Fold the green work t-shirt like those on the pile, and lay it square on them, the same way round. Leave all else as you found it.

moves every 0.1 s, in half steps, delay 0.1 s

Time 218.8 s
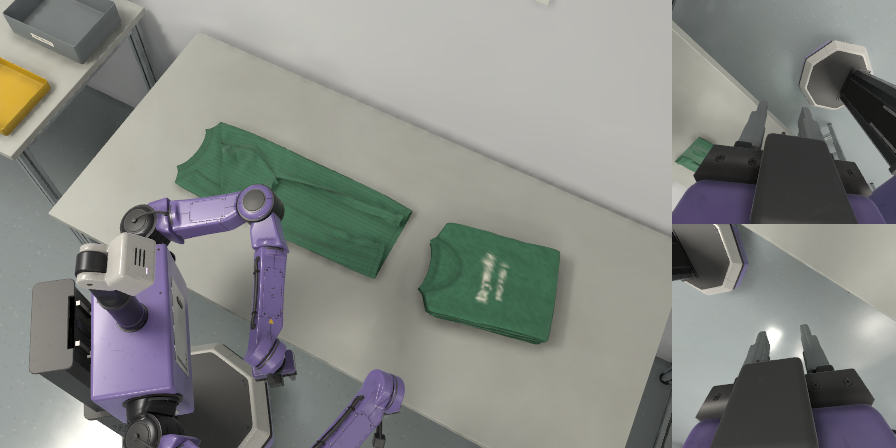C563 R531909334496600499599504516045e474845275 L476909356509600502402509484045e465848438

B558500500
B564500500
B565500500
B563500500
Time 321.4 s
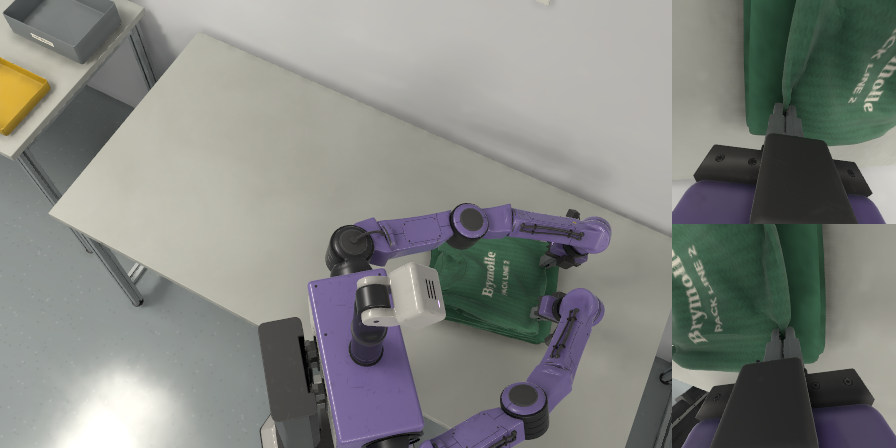C563 R638927403477594526593529476007e603851324 L649928439472596507407471524005e583859433

hold
hold
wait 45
R506504499 L504504500
R508502498499500497500 L507502500499500497500
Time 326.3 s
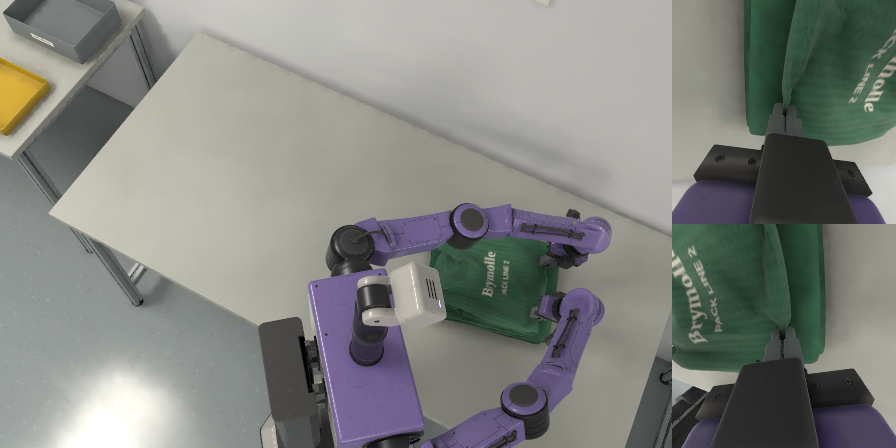C563 R638927403477594526593529476007e603851324 L649928440472596507407471524006e583859432

R514500497497500493500 L513498499499500494500
R519496496496500491500 L515496498496500491500
R525494494497500489500 L519494496496500488500
R528492494497500489500 L522494495497500486500
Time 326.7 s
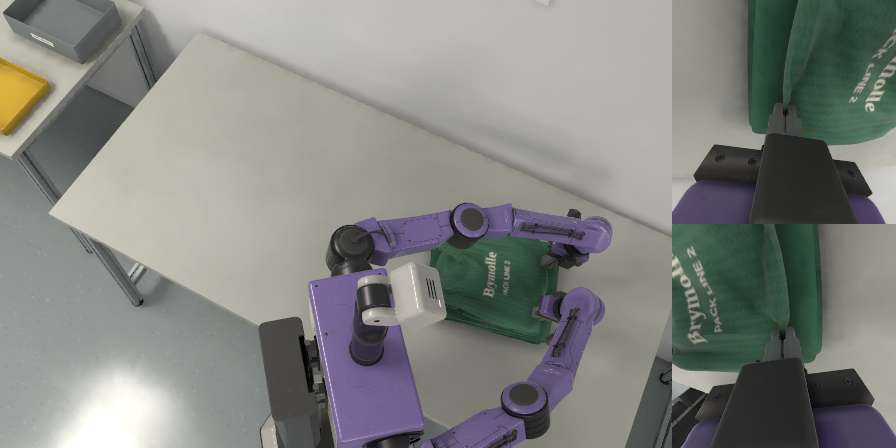C563 R640927403479595525593527476007e603850324 L650927439473596507407473524005e583858433

R529492492496500488500 L525494494497500486490
R529494492496500488500 L528494494497500486500
R529496492497500486500 L528496494497500486500
R529500492497500486500 L528498494497500486500e497506501
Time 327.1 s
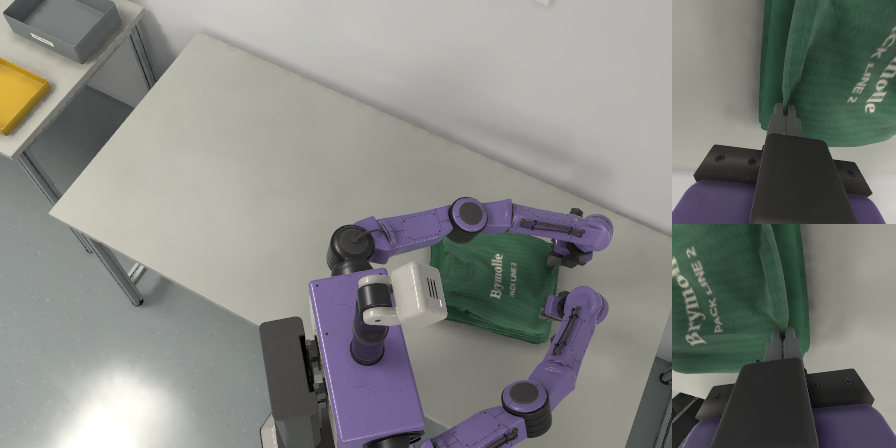C563 R644925401486596523595520475006e603848325 L654926438481598505405480524004e582857435

R528500494497500486500 L526500493497500486500
R528502494497500486500 L526502493497500486500
R525502494496500488500 L525502494496500488500
R521502492497500489500 L522504495497500489500
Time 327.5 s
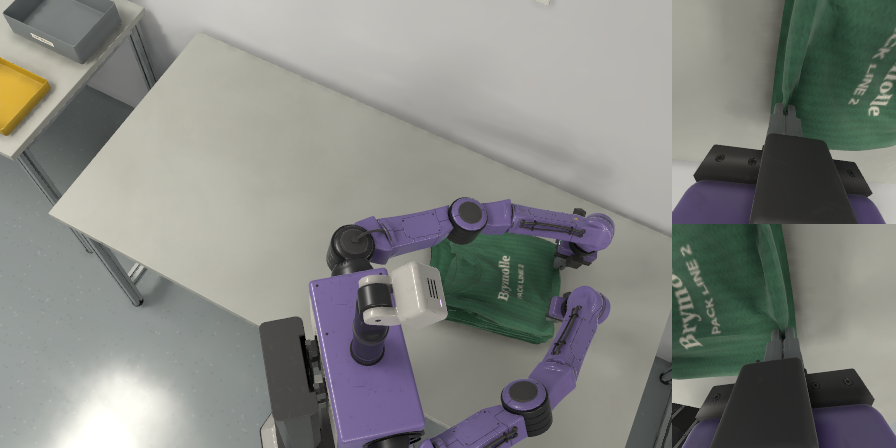C563 R649925400493597521596512475006e603848325 L659926437488599503404488525004e582858435

R518502495496500491500 L519504496498500492500
R515502495 L515504495500500493500
hold
R506502499499500497500 L506502499499500497500
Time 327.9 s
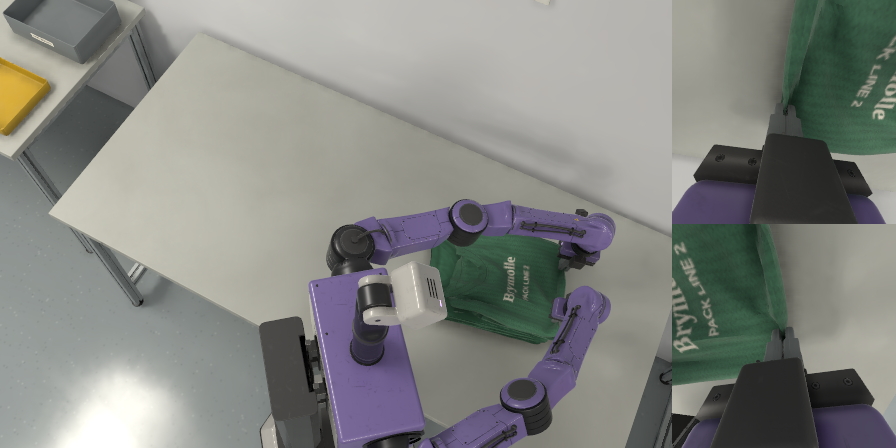C563 R652926399499598520597506475006e603847326 L662926436493600502403493525004e583858434

hold
hold
hold
hold
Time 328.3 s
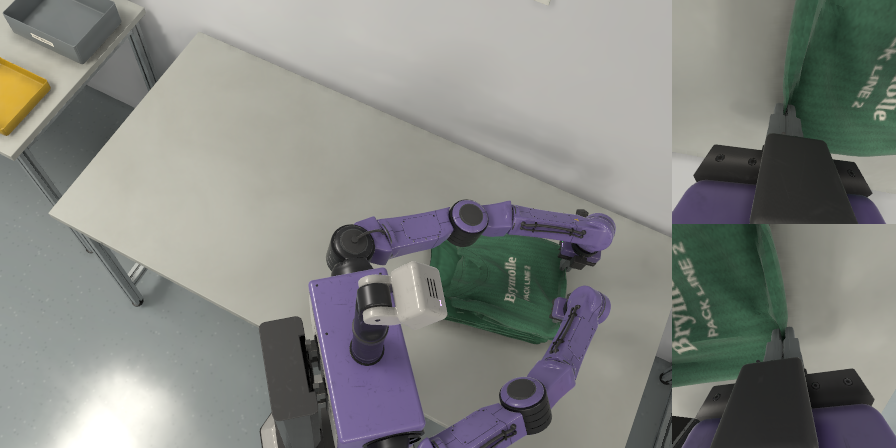C563 R653926399500598520597505475006e603847326 L662926436494600501403494525004e583858434

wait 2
R501500498500500500504 L503500499500500500510
R504498498500500500517 L503500499500500500519
R504496498 L506498499
R503494499500500500510 L503494499500500500510
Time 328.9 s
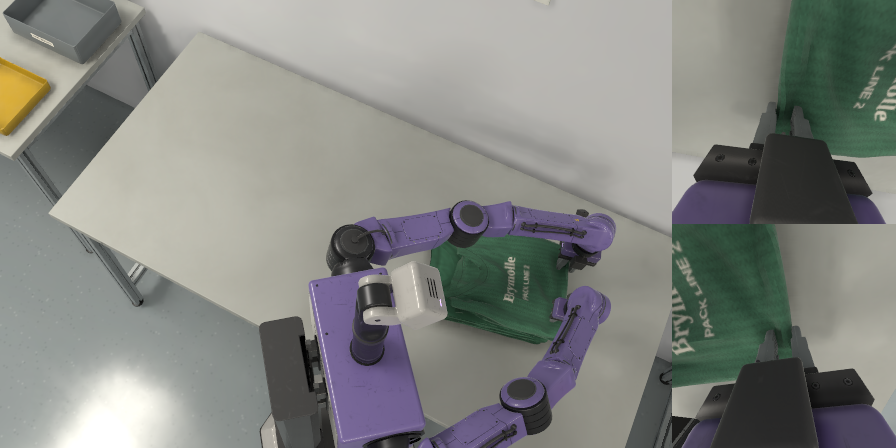C563 R653926399500598520597505475023e603847326 L663926436494600501403494525023e583858433

R502490501 L503490499
R502488501500500500506 L502486501501500498506
R500480500 L500480500499500497500
R498474499501500498504 L500474500499500497504
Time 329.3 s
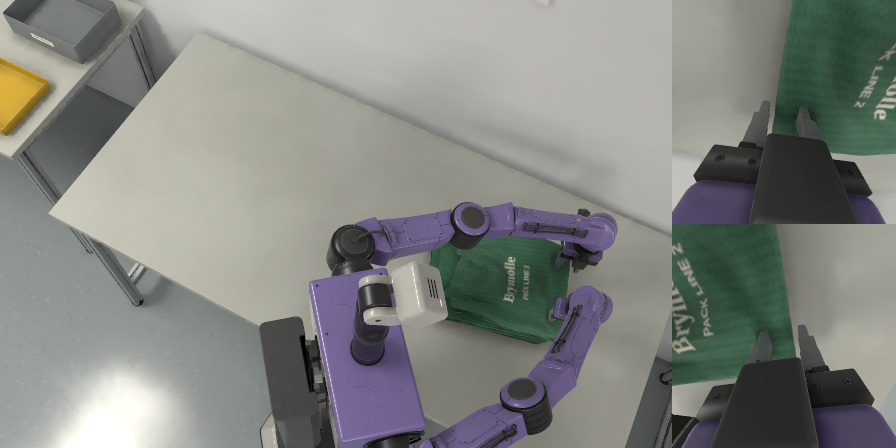C563 R653924399500598520597505475039e603847326 L663925436494600501403494525039e583857432

R497464498499500497500 L497464501498500496500
R496456500499500494504 L496454502498500496504
R494450499497500493500 L493450503499500494500
R491448499498500492500 L492448505498500492500
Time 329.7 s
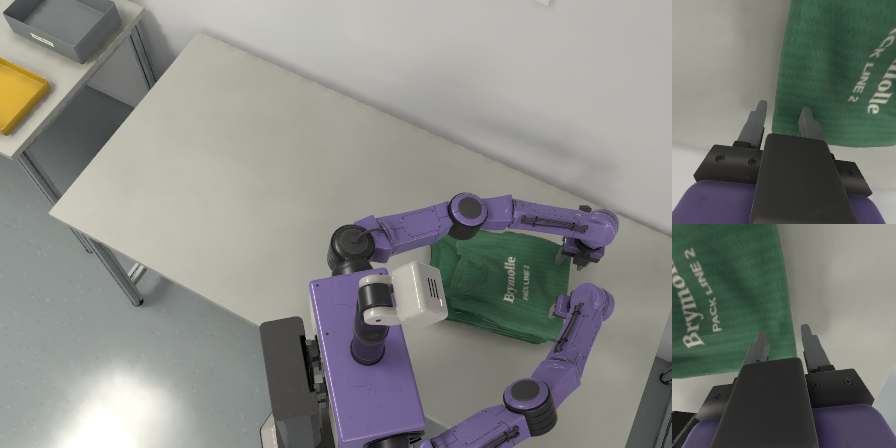C563 R653919399501598519597504475047e604842324 L663920436496600501403496525047e581854438

R484450499498500492500 L486452508496500491500
R473454502499500490505 L476452511495500490505
R456456506499500487500 L460454515493500489500e444482585
R440456509498500485500e485424483 L442454520491500487500e428488596
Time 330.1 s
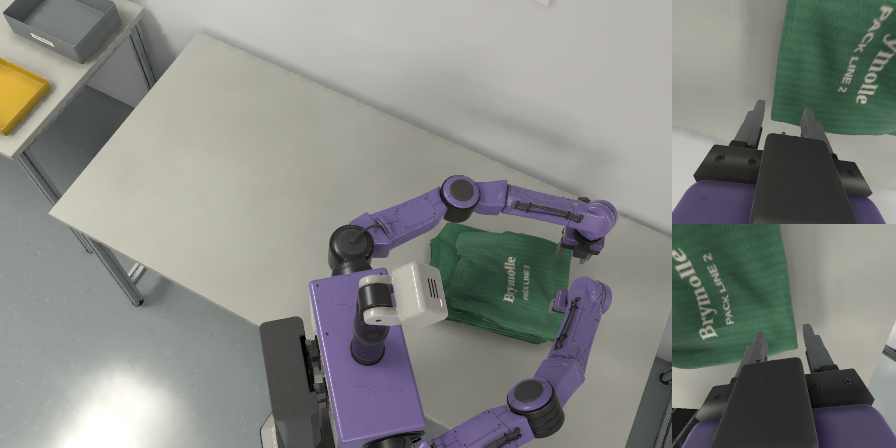C563 R651911399506598519597498475052e603832321 L661911438502600500403502525052e577850448

R423456510499500483500e477418488 L425456526491500485500
R409458514499498483503e464414497 L413458530489500484503
R402466514500498481500e450412509 L404464532489502484500
R398472516498498480500e440418521 L402470533488502485500
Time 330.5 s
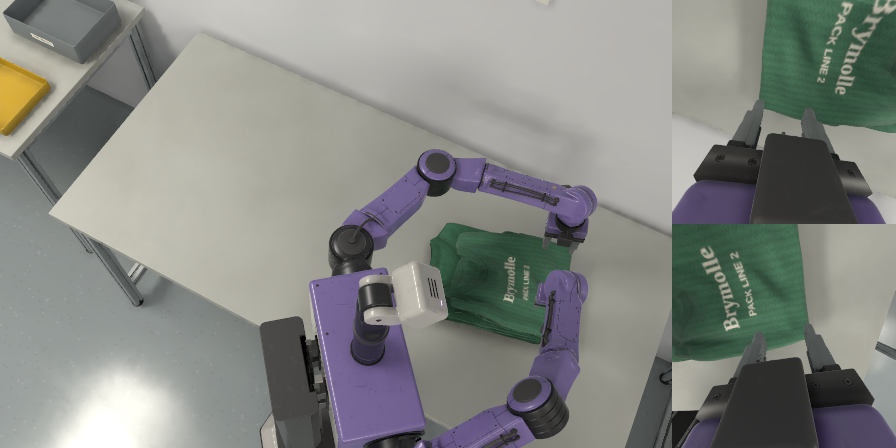C563 R640904401516597518596489475055e600818319 L650904441511599495404512524055e563848465

R399480517498500480500 L403478531488502485500
R408486515498500485500e445448527 L409486528490502486500
R437494510499500490500e484484507 L436494519492500490500
R467498503e526518481
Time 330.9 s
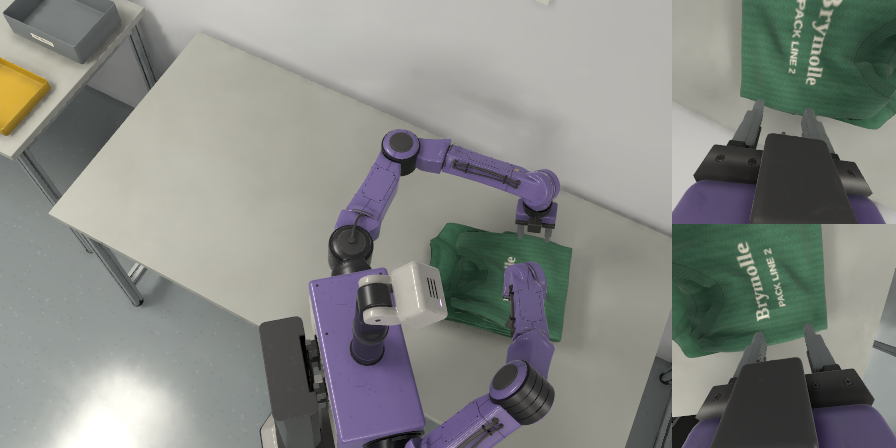C563 R623899404527595518594477475055e589805323 L634899447520597489406522524055e543848477

Re555546466
R504502498e564560462
Re563570464
R493500503499500497503e550566473 L491500504500502500503
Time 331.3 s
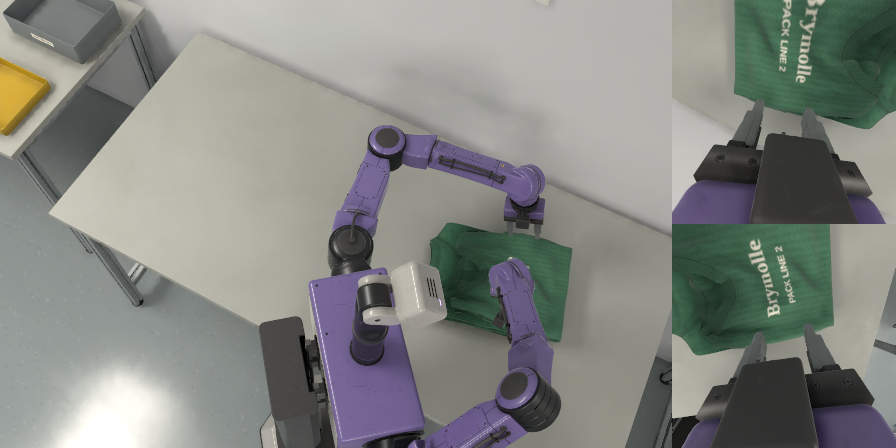C563 R618899404529594517594476476055e595810319 L630899448522597487406525524055e537848479

R467500508498500492500e520534494 L465500511496502495500
R442500513499498487500e491500518 L441500519495502490500
R424500516498498485500e470476536 L426500524492500486500
R417502519498498485500e461470544 L419502524492500486500
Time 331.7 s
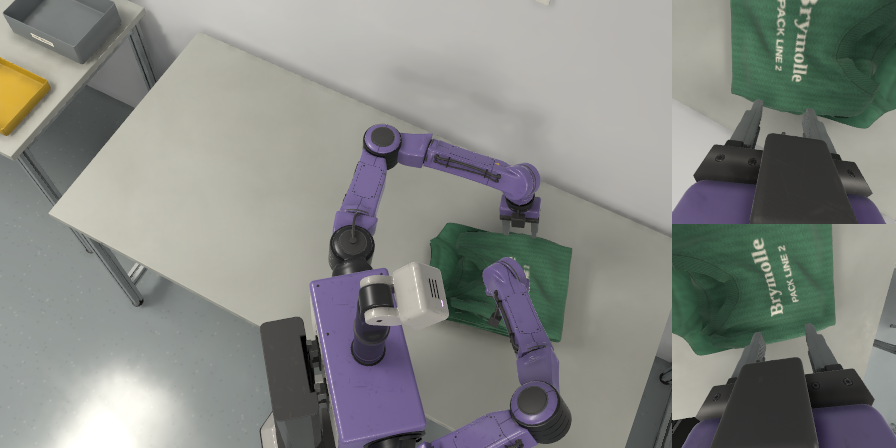C563 R615899405532593517593473476058e600817317 L626899449524596485407527524058e532848481

R418504517498500485500e459474547 L421504524491502487500
R432506514499500487500e467486541 L433504520492502490500
R455504507e497516519 L458504511
R479502503e527548498
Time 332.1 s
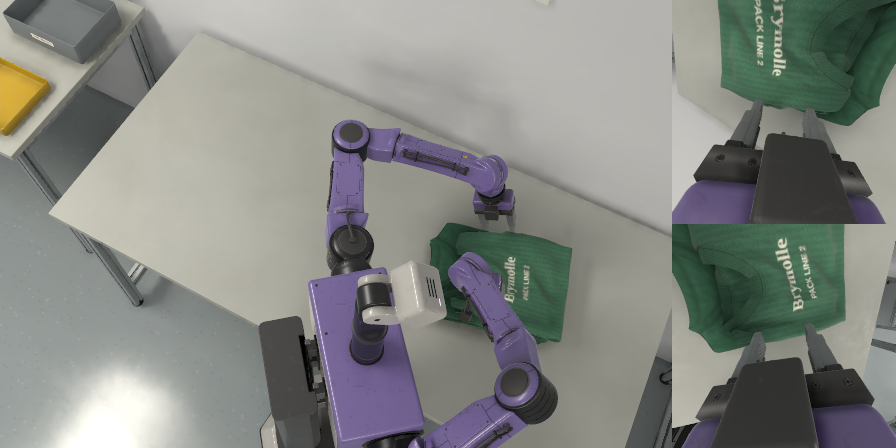C563 R601900408540590516590464477058e594813325 L613900453532593481410536523058e514847483

Re545572485
R503502499e547584482 L503500499500500500500
Re542592486
Re537592483
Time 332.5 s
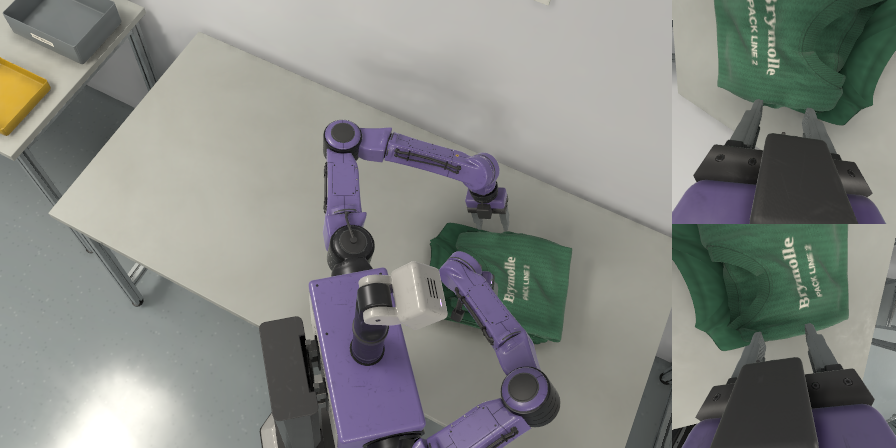C563 R599900408541590516590463477058e599823324 L610900454533592480410537523058e510847482

R487502501499500497500e522576495 L486502503499500497500
R470506507500500493500e500544519 L466506509496500495500
R450510511499500490500e483510534 L449510513495502492500
R439512514499500487500e473492542 L440510517494502491500
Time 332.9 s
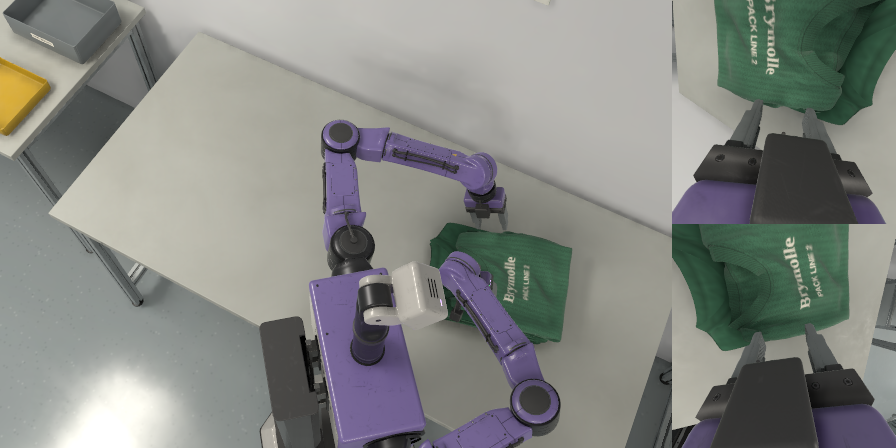C563 R597900409542589516590462477058e603836323 L609900454534592480411538523058e507847482

R439512514497500489503e471488543 L443512516495502490500
R448512512499498490500e473494540 L448512515495500492500
R456512510500500493500e475498536 L458512511497500493500
R464512508499500494500 L463512510496502495500
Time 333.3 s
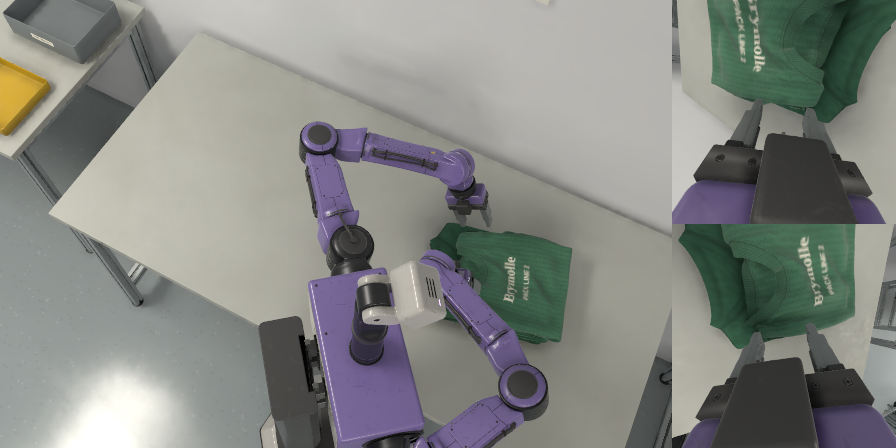C563 R587902411548586515587456478061e599835330 L599902457539589477413544522058e495846480

R472508506499500494500 L472510506498502496500
L482506505
R492502502
hold
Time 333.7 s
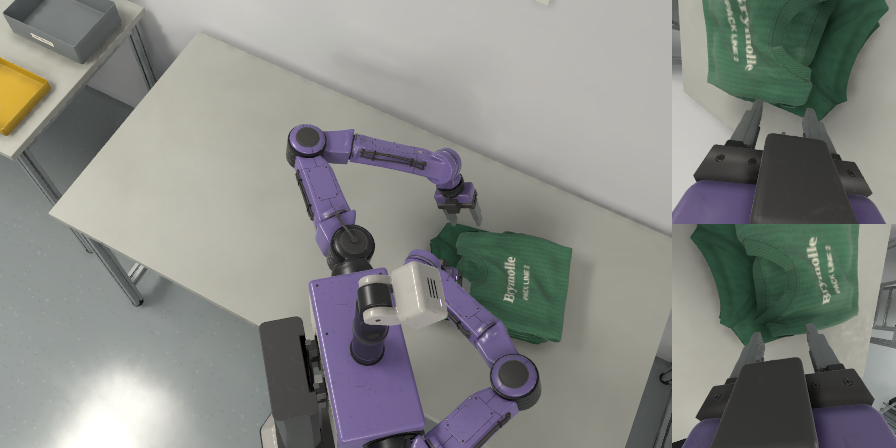C563 R582904412551585515585453478061e595834334 L594904458541588475414547522058e488845478

L501498498500500500500
hold
R498502499500500500497 L500502500
R500518496498500499500 L497520501501500498500
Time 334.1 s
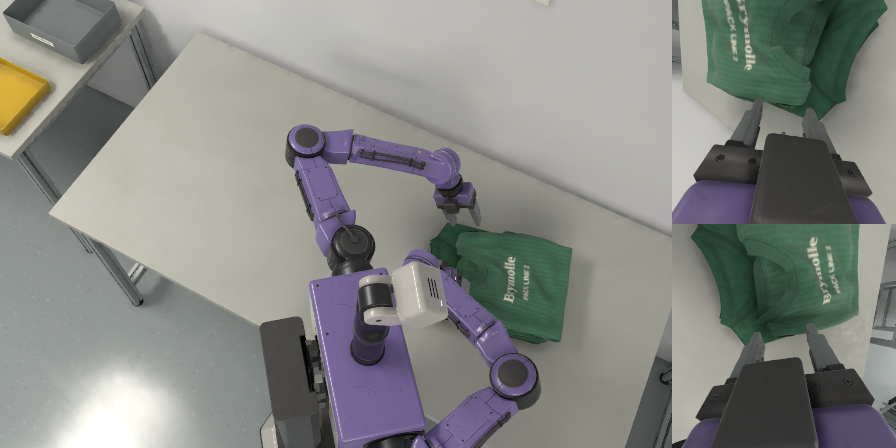C563 R582904412551585515585453478061e595834335 L594904458541588475414547522058e488845477

R504538490497502498496 L499538502
R508550486 L499550502500498496500
R508554486495502497500e499522506 L499552502500498496497
R508550486e503530502 L499550502501498494500
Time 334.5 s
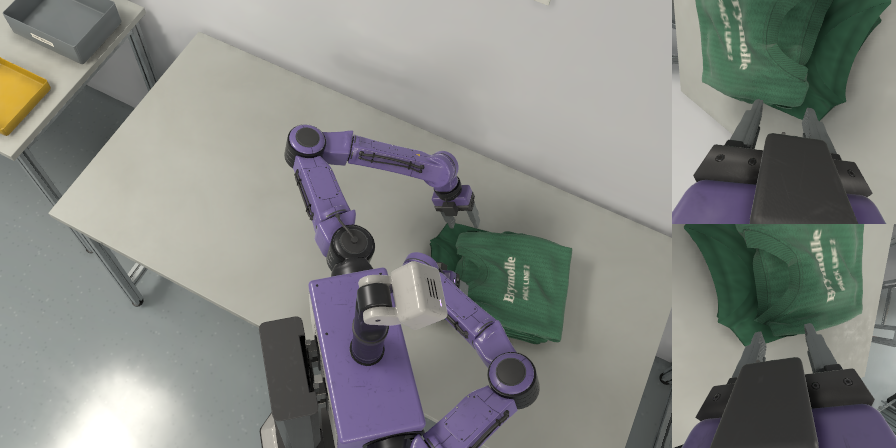C563 R582909411552585514585452478057e595836335 L593909459542587475415547522058e488846477

R506546490494502499497e502540504 L497546501
R508542491e509552496 L497542501502498497500
R507540493496502500500e507558497 L499540502e508500503
R506536494497502501500e506554494 L502536501504498498500e505500503
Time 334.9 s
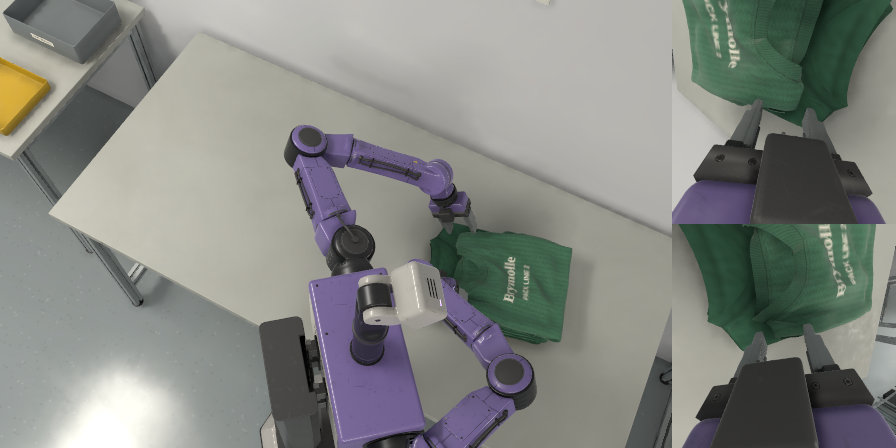C563 R584917409553584511584450479054e595842336 L593917459545586476416550522055e488846478

R507534497497502501500e502548497 L501536498503498499497
R506528499497502501500e500544496 L504528498503498499500
R506526499496502500496e498536499 L504528498e516504505
R504524498e496526502 L506524499
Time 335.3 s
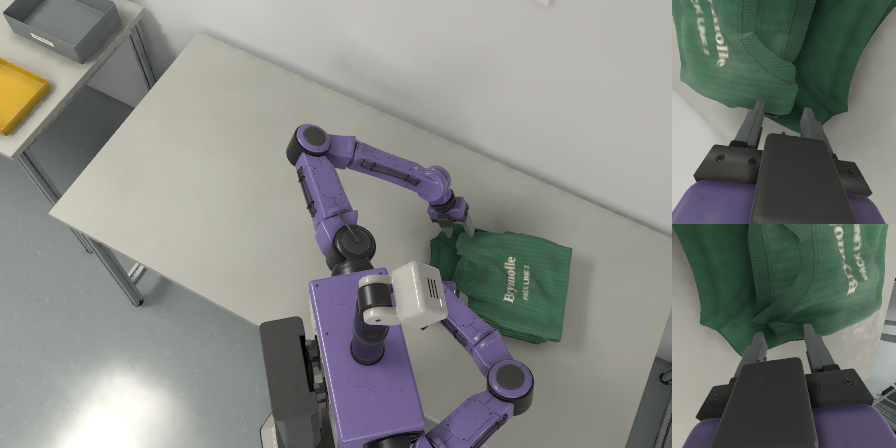C563 R585923409552585509584450478054e596850335 L593923459546586478416550521052e490846478

R504520498497502501490e497520501 L506520499503500499490
R501512498e498508503 L504512500
R501510498499500502488e499504502 L503508499500500500488
R503508499500500500500e499502502 L501506498
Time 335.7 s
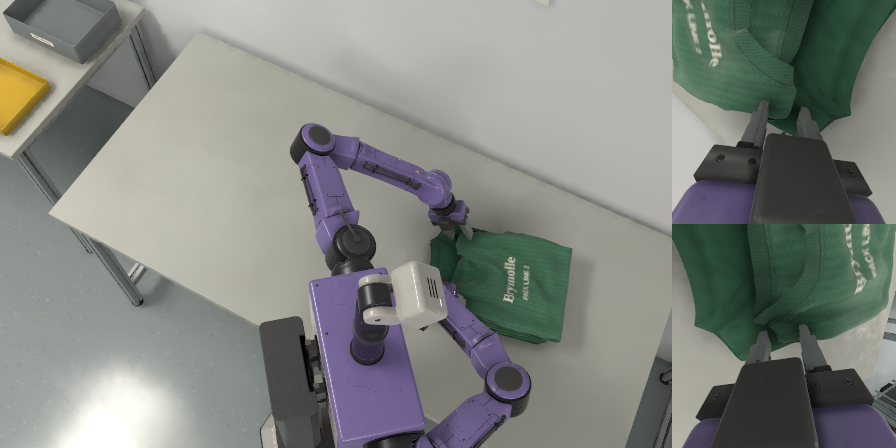C563 R585926409552585506584450478042e596854335 L594927459546586479416550522042e492846479

Re500500500 L503502499
hold
hold
hold
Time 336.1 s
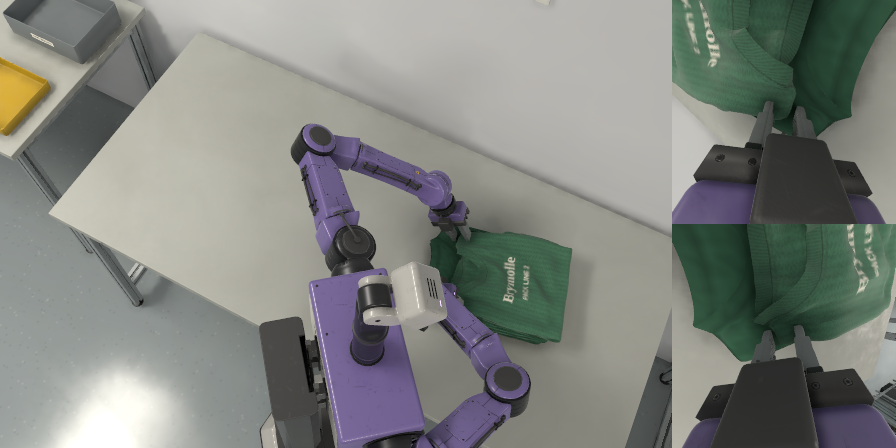C563 R585927409552585506584450479030e596854335 L594927459546586479416550522030e493847479

R502502501500500500490 L500500500500500500489
R503502499500500500490 L500502500
R500502500500500500497
L501502498
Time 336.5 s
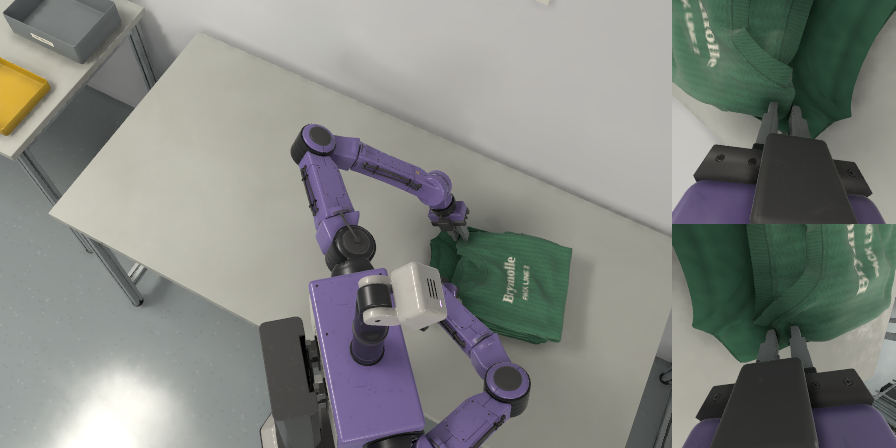C563 R586927409552585506584450479020e596854335 L594928459546586479416550522019e493847479

hold
hold
L500500500
hold
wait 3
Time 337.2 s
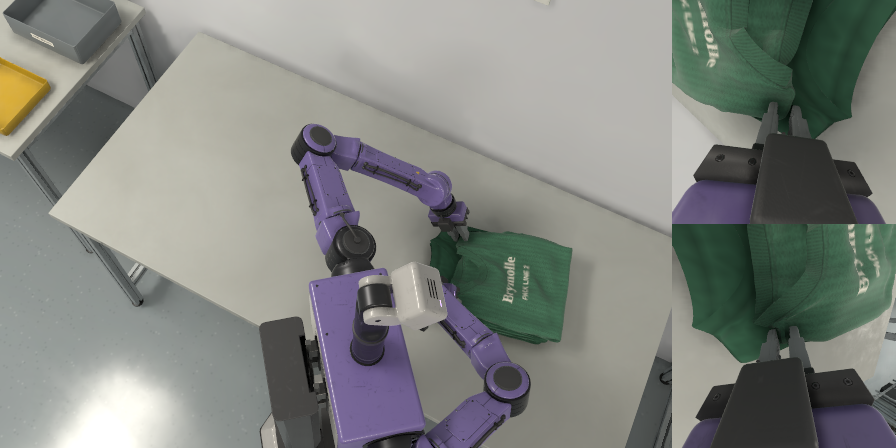C563 R586927409552585506584450479017e596854335 L595928459546586479416550522019e493847479

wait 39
R501502498500500500492 L500500500500500500490
Re501514494
hold
L501502498
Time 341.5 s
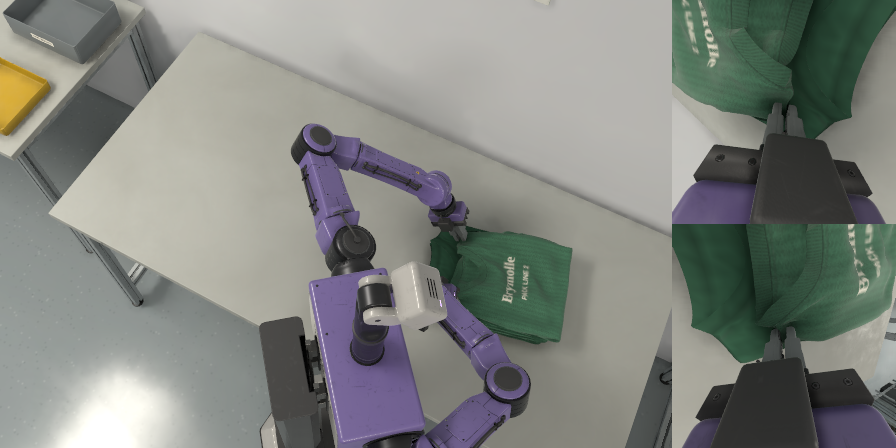C563 R586928409552585506584450479009e596855335 L595928459546586479416550522008e493847479

R500502500
hold
L500500500
R500500500500500500495 L500500500500500500495
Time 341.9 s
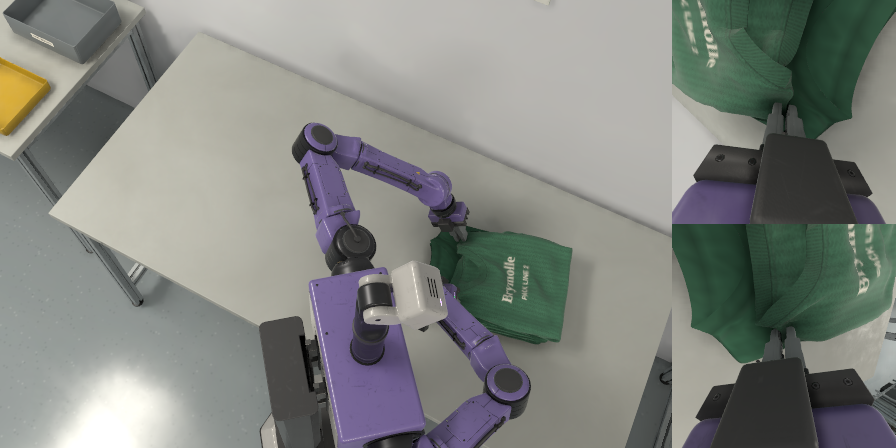C563 R586928408552585506584450479009e596856335 L595928459546586479416550522008e493846479

R500500500500500500495
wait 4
R500502500
hold
hold
hold
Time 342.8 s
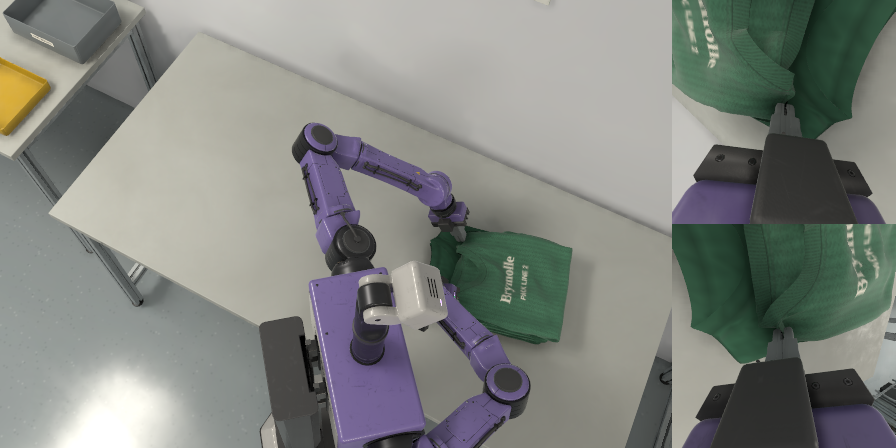C563 R586928409553585506584450479003e596856335 L595928459546586479416550522001e493846479

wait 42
L497494501497500489521
L494486501496500481537
L492482502492500476500
L488490504490500478507
L495490504492502479500
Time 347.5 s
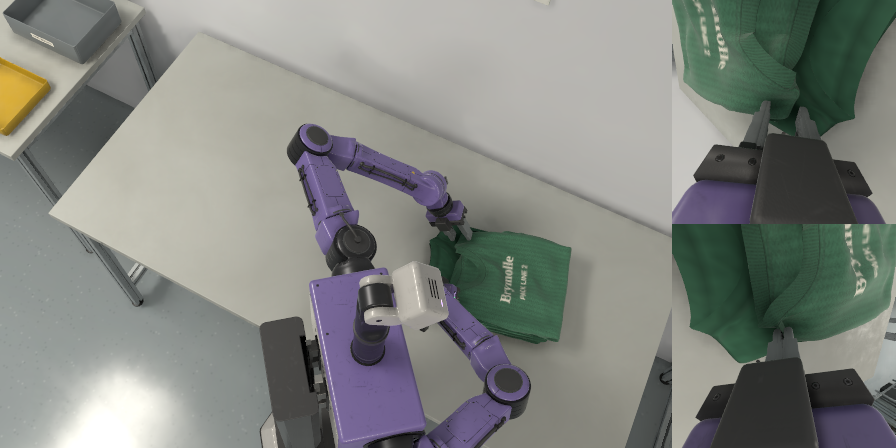C563 R586928408552585506584450479003e596856335 L594926459552582477420557521038e489845478

L499494502495502482500
L504496498496500483500
L508500498497500486500
L512502496497500489500
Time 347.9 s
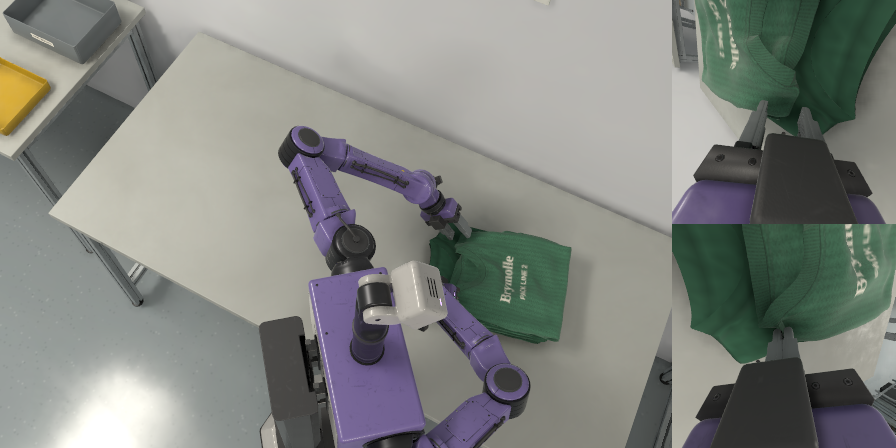C563 R586928409552585506584450479003e596856335 L594925459561574473428566519045e485845476

L519502496498500492500
L525504494
L529504492
L530504490
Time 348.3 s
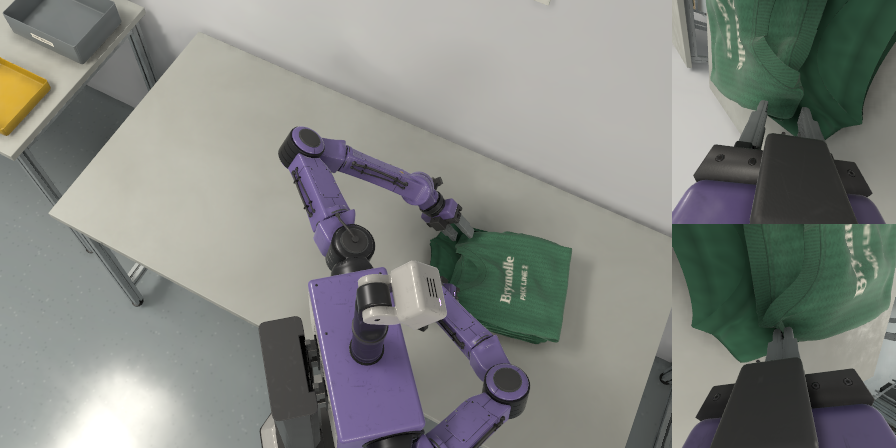C563 R586928409552585506584450479003e596856335 L596925459565571473431570518045e486846477

L524502492500500500492
L515506495
L506508499500500500488
L494510501
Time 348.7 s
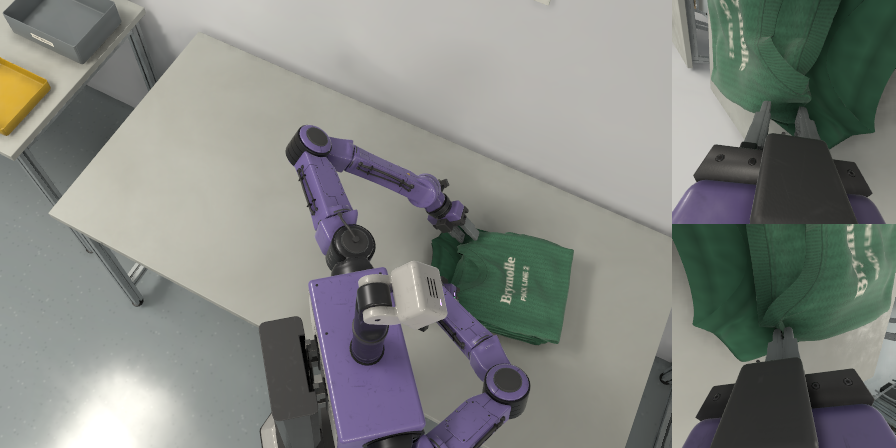C563 R586928409552585506584450479003e596856335 L600926457565571473431570518037e490847478

L489510503498500499490
L489512503498500499490
L491510504500500500493
L492510502500500500493
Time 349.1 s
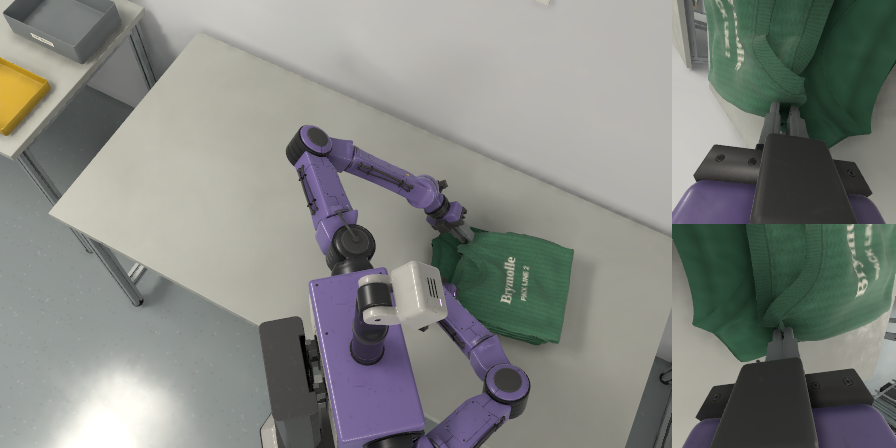C563 R586928409552585506584450479003e596856335 L599927458566570472431571517014e490847478

L492508502500500500495
hold
hold
hold
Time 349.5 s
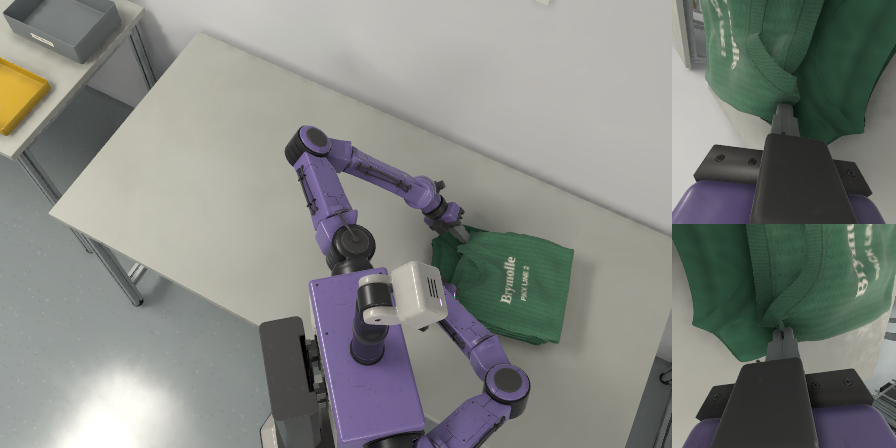C563 R586928409552585506584450479003e596856335 L598928458566570472432571517000e489847478

L496492500503500507510
L493482500505498510519
L487478501508496514500
L489480503509496515510
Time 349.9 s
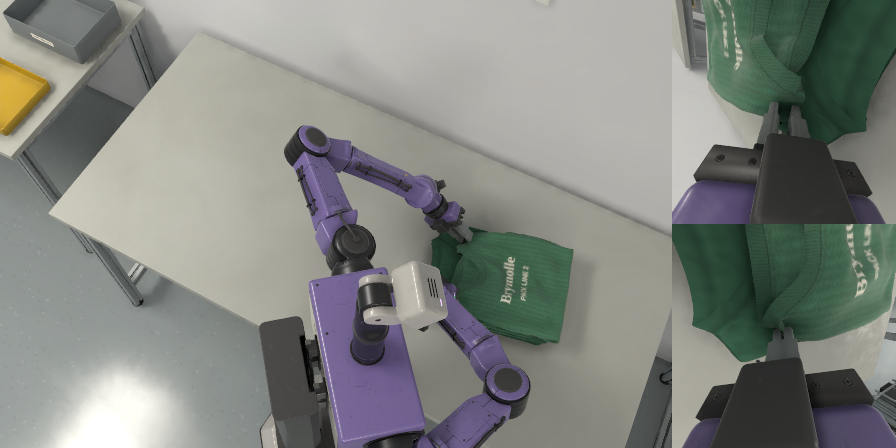C563 R586928408552585506584450479003e596856335 L597927458564572473430569518018e489847478

L492480502510496518500
L494484501510496518512
L498488499512496519500
L500490500512496522512
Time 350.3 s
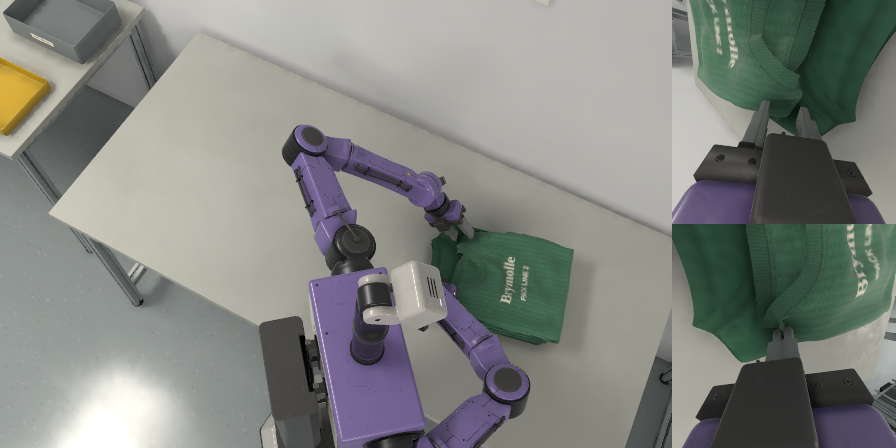C563 R586928409552585506584450479003e596856335 L595924458557579479423561520040e488845477

L503492499512496522500
L503492499513496525506
L504496498512498522500
L504496498509498520500
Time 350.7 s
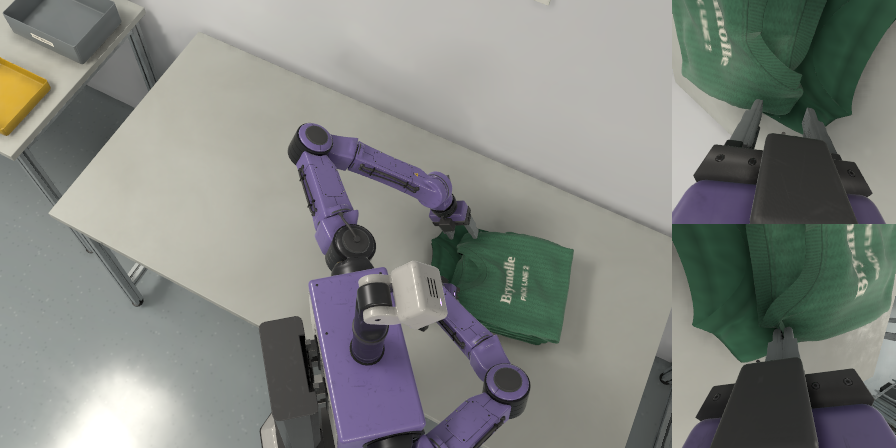C563 R586928409553585506584450479003e596856335 L595923458547587486416549521058e492846479

L503502499507498516500
L503506499505500515500
L503516499504500512500
L504524498503500511500
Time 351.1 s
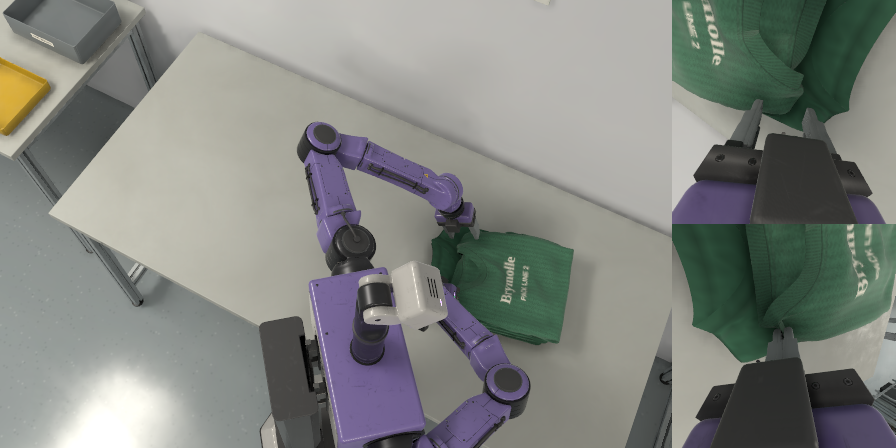C563 R586928409553585506584450479003e596856335 L596922458538592490411539523058e497846480

L503532499
L503532499501500506500
L501524498
hold
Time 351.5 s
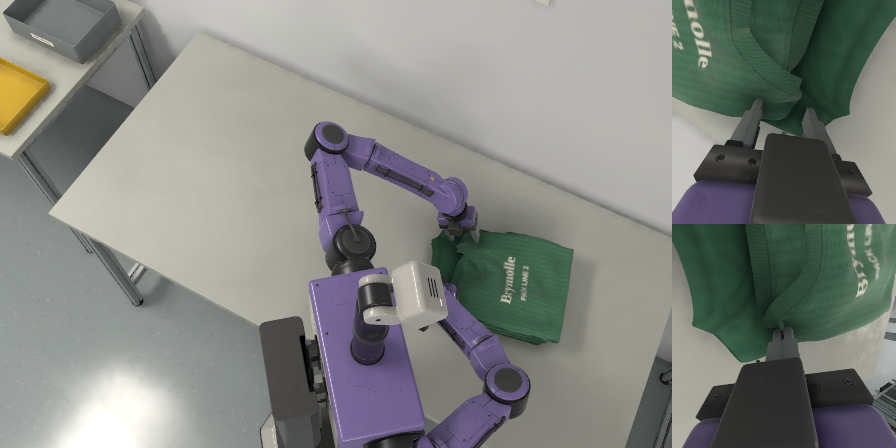C563 R586928409552585506584450479003e596856335 L596927458533594491409534523058e501848481

hold
hold
hold
R500500500
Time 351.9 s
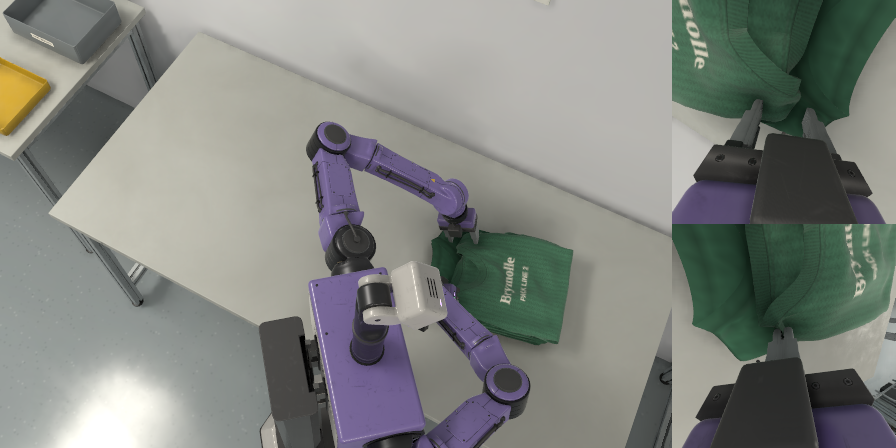C563 R586928409552585506584450479002e596856335 L596928458532594492409533523058e502848481

hold
L503502499500500500495
L503502499500500504500
L504500498502500508494
L504502498504500512500
L505502496504500512492
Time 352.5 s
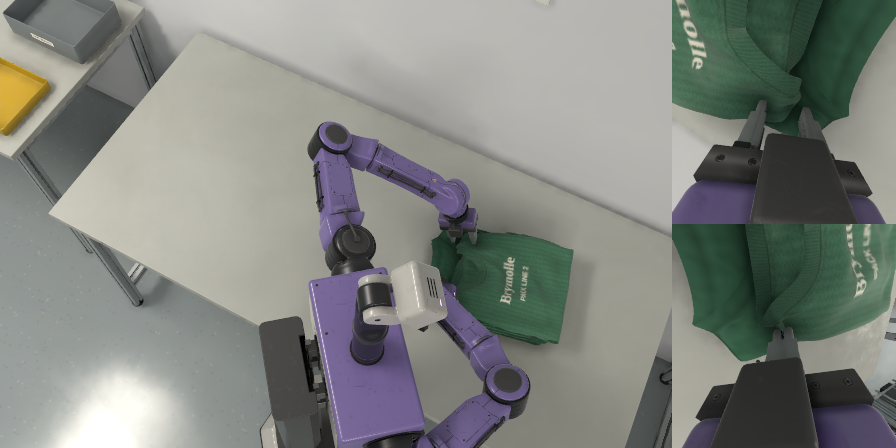C563 R586928409552585506584450479002e596856335 L596928458530595492408531523047e503848482

L506504499504500509500
L503504499502500508500
L503504499
hold
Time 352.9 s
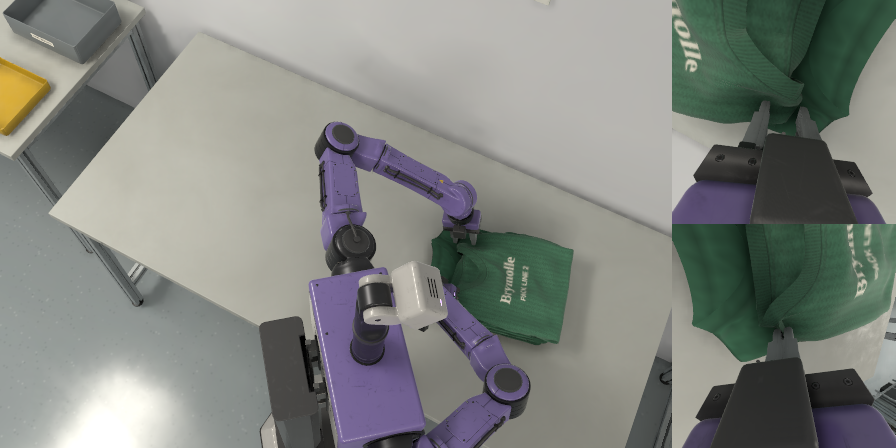C563 R586928408552585506584450479003e596856335 L597929457524597494406525524039e507849482

hold
L500502500500500500493
L500502500
L500502500
